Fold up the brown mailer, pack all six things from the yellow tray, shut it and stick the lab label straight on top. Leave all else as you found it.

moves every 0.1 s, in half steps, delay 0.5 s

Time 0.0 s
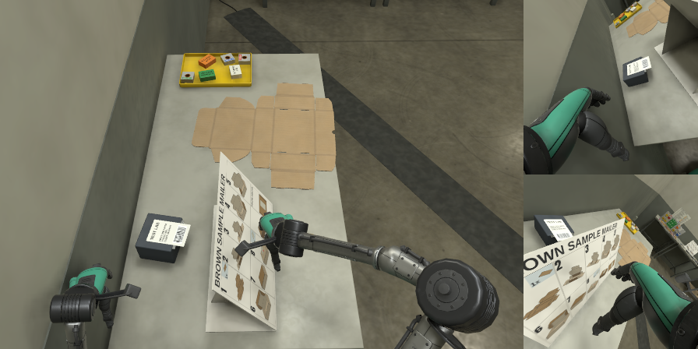C550 R500739394499600500473500596096t515488623i521606624m504606625r487607622l472604602e567653322 L408739359500600500526500403096t515512623i521394624m504394625r487393622l472396602e407758286

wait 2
B499498503
B497495505
B495492508
L504498499 B493489511
B492487514
B490484516
B489482519
B488479522
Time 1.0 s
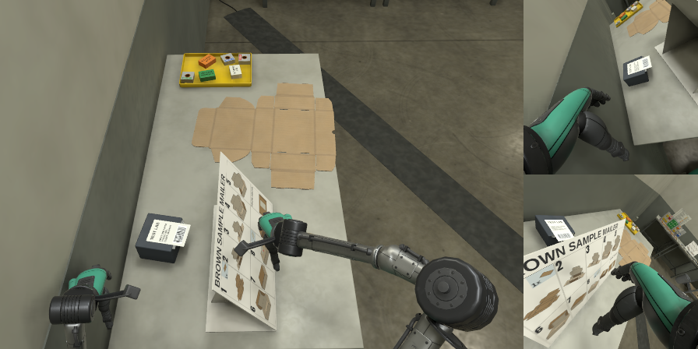C550 R500739394499600500472500596096t515488623i521606624m504606625r487607622l472604602e568653323 L409739357501600500527500404096t515512623i521394624m504394625r487393622l472396602e408758285

B487477524
B485475527
B483472530
R501498499 B482470532
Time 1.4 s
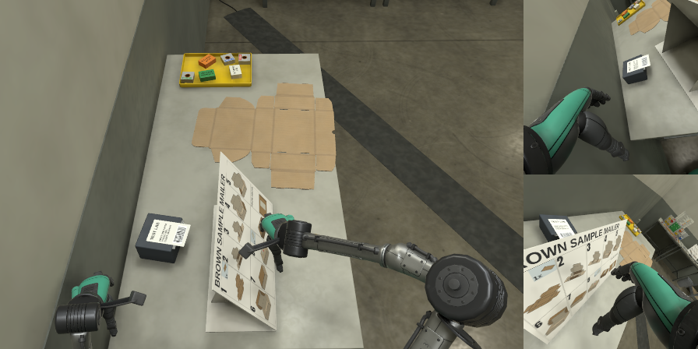C550 R501739393499600500468500595096t515488623i521606624m504606625r487607622l472604602e572653325 L411739352501600500531500405096t515512623i521394624m504394625r487393622l472396602e414758280

B481467533
B480466535
B479464538
B478462540
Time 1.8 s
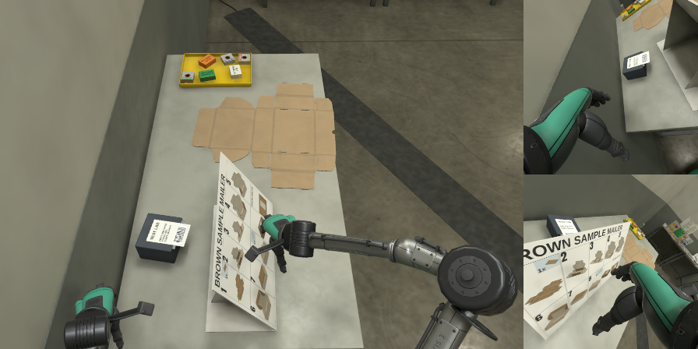C550 R502739392499600499461500592096t515488623i521606624m504606625r487607622l472604602e578653329 L416739345501600500538500408096t515512623i521394624m504394625r487393622l472396602e424758273

B477460541
B476458543
B476457545
B475456546
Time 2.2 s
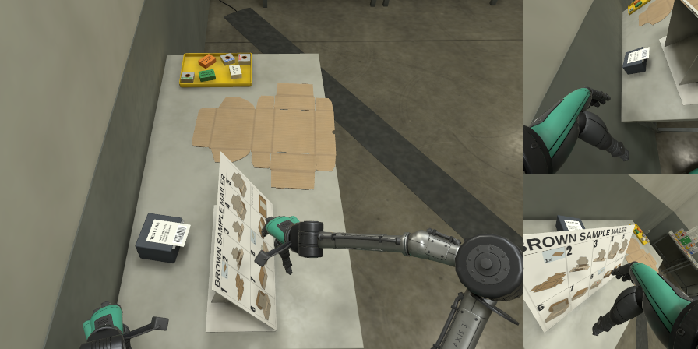C550 R505739390499600499452500588096t515488623i521606624m504606625r487607622l472604602e586653335 L423739335501600500547500412096t515512623i521394624m504394625r487393622l472396602e438758264

B474455547
B473453548
B473452549
B473452550
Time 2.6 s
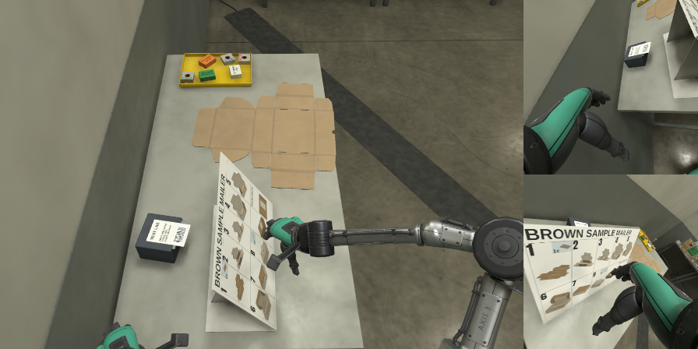C550 R508739389499600499442500581096t515488623i521606624m504606625r487607622l472604602e595653344 L433739324501600500557500418096t515512623i521394624m504394625r487393622l472396602e457758256

B473451551
B472450551
B472450551
B472450552
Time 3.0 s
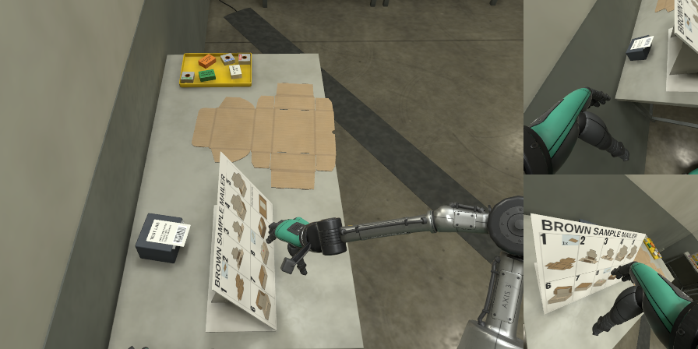C550 R512739387499600499430500572096t515488623i521606624m504606625r487607622l472604602e604653355 L448739312500600500569500428096t515512623i521394624m504394625r487393622l472396602e478758249

B472450552
B472450552
B472451551
B472451551
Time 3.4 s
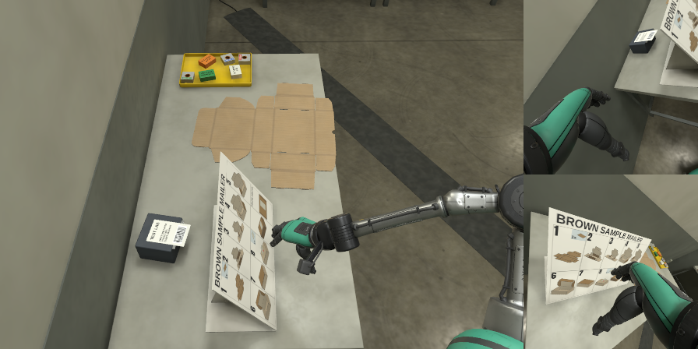C550 R515739387500600499422500563096t515488623i521606624m504606625r487607622l472604602e611653368 L461739305500600500578500437096t515512623i521394624m504394625r487393622l472396602e502758245

B473452550
B473452549
B474453548
B474454548
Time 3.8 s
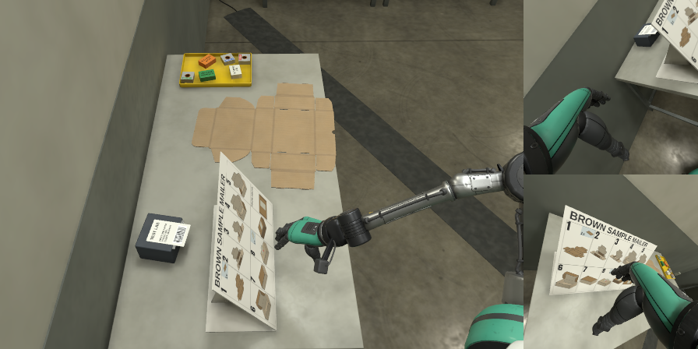C550 R519739386500600499413500549096t515488623i521606624m504606625r487607622l472604602e616653381 L479739297500600500587500450096t515512623i521394624m504394625r487393622l472396602e526758244

B475455547
B475457545
B476458543
B477460542
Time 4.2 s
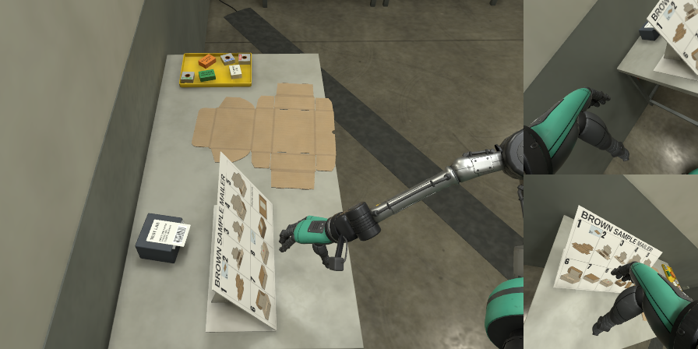C550 R522739387500600499408500538096t515488623i521606624m504606625r487607622l472604602e620653395 L493739293500600500592500461096t515512623i521394624m504394625r487393622l472396602e549758247

B477461540
B479463538
B480465536
B481467535
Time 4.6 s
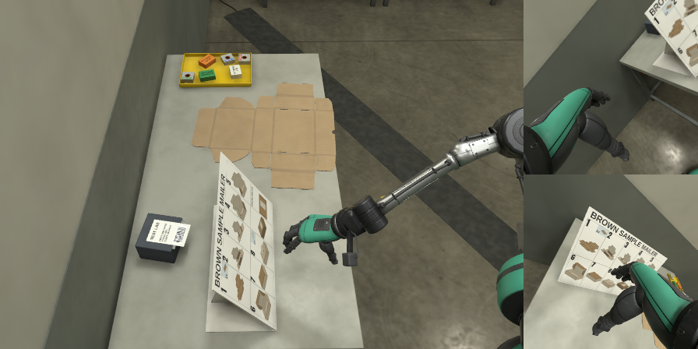C550 R525739388500600499404500526096t515488623i521606624m504606625r487607622l472604602e621653408 L509739291500600500596500473096t515512623i521394624m504394625r487393622l472396602e570758252

B481469533
B483471530
B485474527
B486476525
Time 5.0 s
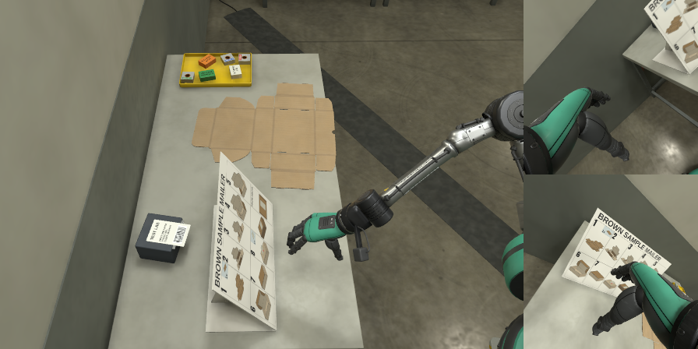C550 R528739389500600499401500516096t515488623i521606624m504606625r487607622l472604602e621653420 L522739290500600500599500484096t515512623i521394624m504394625r487393622l472396602e587758259

B487479523
B488481520
B490484517
B492486515
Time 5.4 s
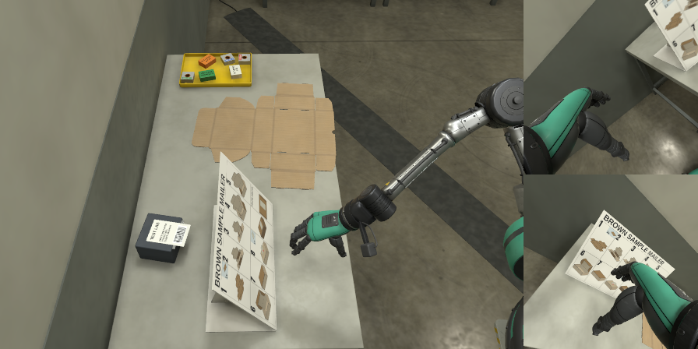C550 R530739390500600499400500507096t515488623i521606624m504606625r487607622l472604602e620653428 L533739291500600500600500492096t515512623i521394624m504394625r487393622l472396602e600758265

B493489512
B495491509
B496494506
hold
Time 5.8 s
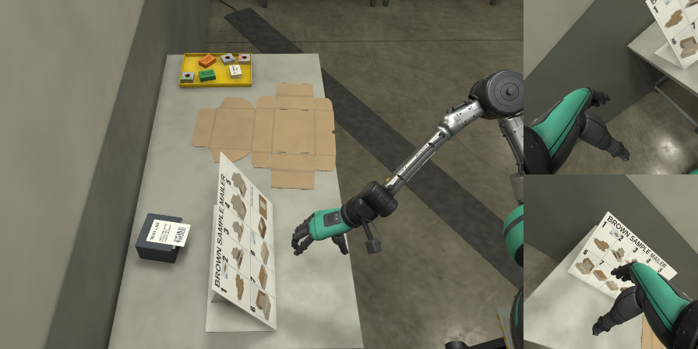C550 R532739390500600499400500501096t515488623i521606624m504606625r487607622l472604602e619653434 L540739292500600500600500498096t515512623i521394624m504394625r487393622l472396602e608758270

B499498501
B500497500
B500493500
B500489500
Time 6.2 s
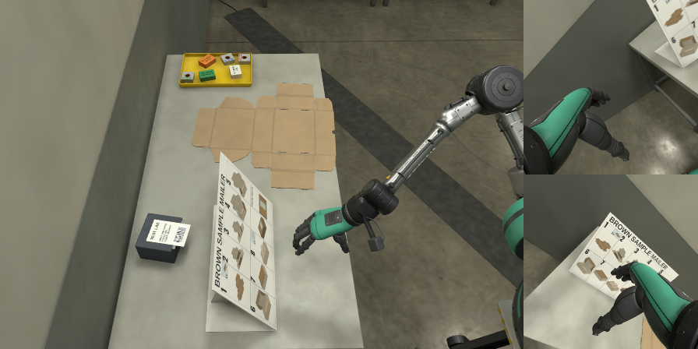C550 R532739391500600499400500499096t515488623i521606624m504606625r487607622l472604602e618653437 L543739293500600500600500501096t515512623i521394624m504394625r487393622l472396602e612758273

B501484500
B500480500
B500476499
B500473500
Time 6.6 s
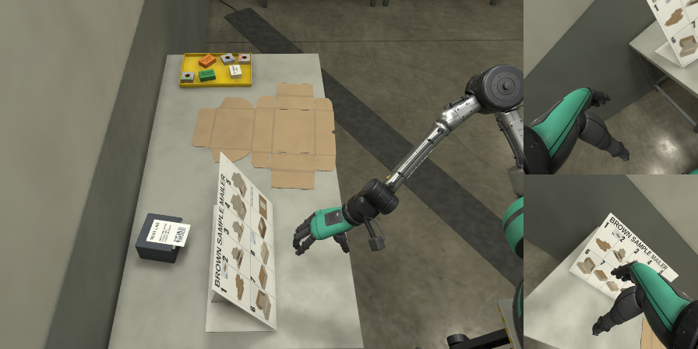C550 R532739391500600499400500498096t515488623i521606624m504606625r487607622l472604602e618653438 L543739293500600501600500501096t515512623i521394624m504394625r487393622l472396602e613758274

B501470500
B501466500
B500462499
B500458499
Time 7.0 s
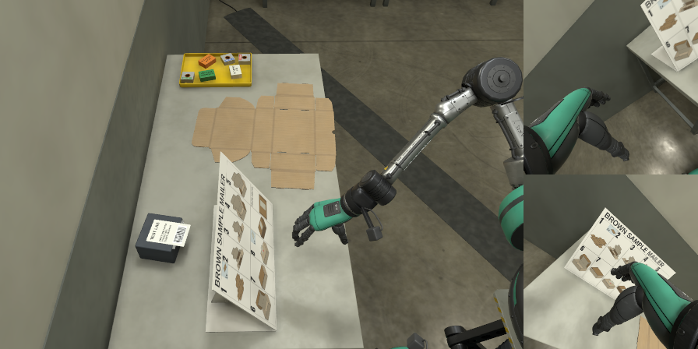C550 R532739399500600499400500499096t515488623i521606624m504606625r487607622l472604602e618653446 L543739301500600501600500501096t515512623i521394624m504394625r487393622l472396602e612758282

B500455500
B501452500
B501450500
B501447499
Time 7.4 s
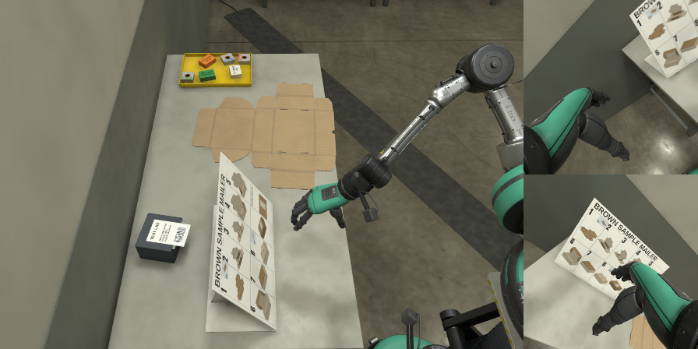C550 R531739412500600499400500499096t515488623i521606624m504606625r487607622l472604602e618653459 L542739314500600501600500501096t515512623i521394624m504394625r487393622l472396602e612758295

B501445499
B501443499
B500441500
B500438500
